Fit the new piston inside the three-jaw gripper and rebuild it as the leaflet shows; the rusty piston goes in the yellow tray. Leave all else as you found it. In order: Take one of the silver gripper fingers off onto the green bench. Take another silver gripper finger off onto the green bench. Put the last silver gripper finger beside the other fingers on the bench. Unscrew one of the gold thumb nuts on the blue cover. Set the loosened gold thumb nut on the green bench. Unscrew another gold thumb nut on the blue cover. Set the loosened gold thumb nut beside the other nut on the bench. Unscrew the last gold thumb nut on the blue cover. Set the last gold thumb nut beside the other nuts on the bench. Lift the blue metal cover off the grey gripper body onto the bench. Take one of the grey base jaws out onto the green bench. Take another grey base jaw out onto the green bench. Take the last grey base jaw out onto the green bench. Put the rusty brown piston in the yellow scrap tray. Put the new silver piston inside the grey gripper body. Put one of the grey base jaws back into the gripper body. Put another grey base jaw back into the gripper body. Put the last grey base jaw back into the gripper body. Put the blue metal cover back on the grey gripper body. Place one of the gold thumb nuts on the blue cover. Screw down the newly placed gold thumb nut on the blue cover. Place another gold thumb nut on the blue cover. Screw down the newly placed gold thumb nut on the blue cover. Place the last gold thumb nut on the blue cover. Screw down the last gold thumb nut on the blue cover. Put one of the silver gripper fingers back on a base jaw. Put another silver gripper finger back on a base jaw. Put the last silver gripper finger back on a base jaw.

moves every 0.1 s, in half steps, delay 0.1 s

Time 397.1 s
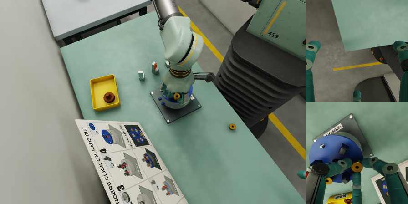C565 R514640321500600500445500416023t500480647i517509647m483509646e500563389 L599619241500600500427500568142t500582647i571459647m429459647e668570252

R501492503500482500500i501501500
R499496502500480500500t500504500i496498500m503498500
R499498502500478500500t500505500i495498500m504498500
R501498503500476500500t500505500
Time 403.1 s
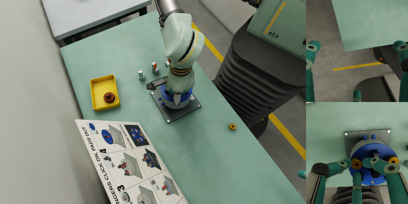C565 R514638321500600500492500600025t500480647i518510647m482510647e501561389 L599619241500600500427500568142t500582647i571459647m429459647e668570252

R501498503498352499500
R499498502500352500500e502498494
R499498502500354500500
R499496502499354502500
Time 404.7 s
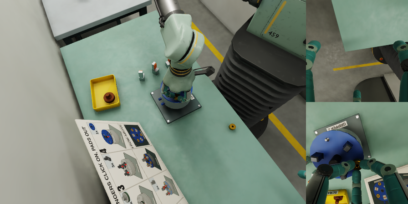C565 R514639321500600500459500409011t500488646i512507646m487507646e501561389 L599619242500600500427500568142t500582647i571459647m429459647e668570252

R500504504500644500500t500507497i490495495m511494494
R500504504500654500500t500508497i488494494m512492494e500504496
R500504504501658498500
R500504504501658498500
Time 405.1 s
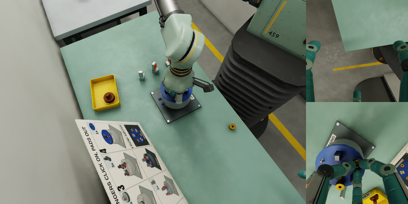C565 R514639321500600500405500469010t500489645i513505646m489508646e501562389 L599619242500600500427500568142t500582647i571459647m429459647e668570252

R500506504500658500500m512492493
R500506504500658500500
R500506504500658500500e500504496
R500506504500658500500
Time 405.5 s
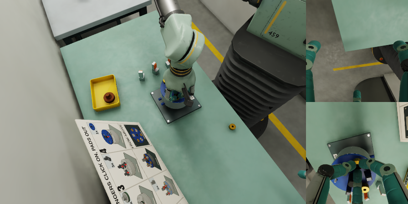C565 R514639321500600500409500541009t500489646i513505646m489508646e501562389 L599619241500600500427500568142t500582647i571459647m429459647e668570252

R499506504500658500500
R499506504500658500500
R499506504500658500500
R500506504500658500500
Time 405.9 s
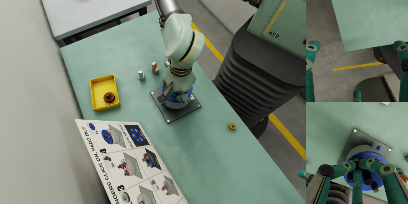C565 R514639321500600500469500595009t500489646i513505646m489507646e501562389 L599619241500600500427500568142t500582647i571459647m429459647e667570252

R500506504500658500500e500504494
R500506504501658498500
R500506504501658498500
R500506504501658498500
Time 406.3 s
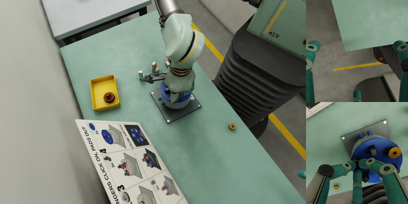C565 R514639321500600499549501587009t500489646i513505646m489507646e501562389 L599619241500600500427500568142t500582647i571459647m429459647e667570252

R500506504500658500500
R500506504500658500500
R500506504501658498500e500504494
R500506504501658498500
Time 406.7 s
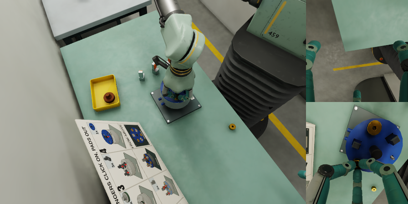C565 R514639321499600499598501522009t500489646i513505646m489507646e500562389 L599619241500600500427500568142t500582647i571459647m429459647e667570252

R500506504501658498500
R500506504501658498500
R500506504501658498500
R500506504501658498500
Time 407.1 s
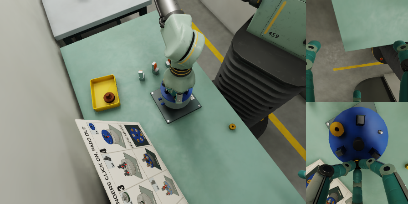C565 R514639321500600500582500443009t500489646i513505646m489507646e501562389 L599619241500600500427500568142t500582647i571459647m429459647e667570252

R500506504501650498500
R500506504500612500500
hold
R500506504500530500500
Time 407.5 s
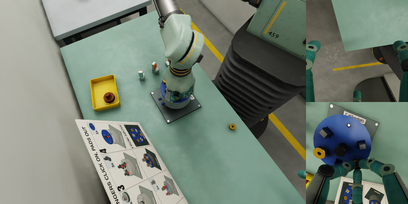C565 R514639321500600500523500403009t500489646i513505646m489507646e500563389 L599619242500600500427500568142t500582647i571459647m429459647e667570252

hold
hold
hold
R500500504500488500500t500507496m511492493
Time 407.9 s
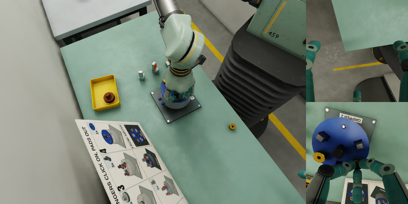C565 R514639321500600500516500401009t500489646i513505646m489507646e500563389 L599619242500600500427500568142t500582647i571459647m429459647e667570252

R500496504500468500500t500503498i492497496m507495496
R500494504500430500500t500496500i499501499m500499499
R500494504500396500500t500491501i505504500m495503500
R500494504500372500500t500491502i506504501m494504501e504494495
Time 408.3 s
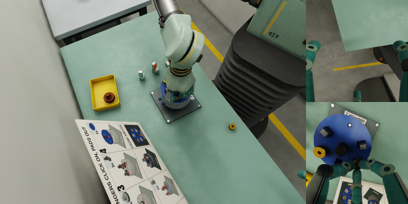C565 R514639321500600500537500407011t500488645i512507646m488506646e500563389 L599619241500600500427500568142t500582647i571459647m429459647e668570252

R501496503500360500500t500494501i506504501m494504501
R501498503500354500500i503502500
R502498501500352500500i501501500m499500500
R501498503500352500500
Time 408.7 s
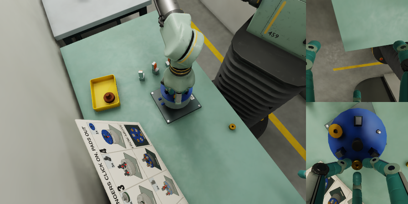C565 R514638322500600500590500456025t500480647i518510646m483510647e501562389 L599619242500600500427500568142t500582647i571459647m429459647e668570252

R501498503500352500500
R501498503499352502500
R501498503499352502500
R501498503500352500500
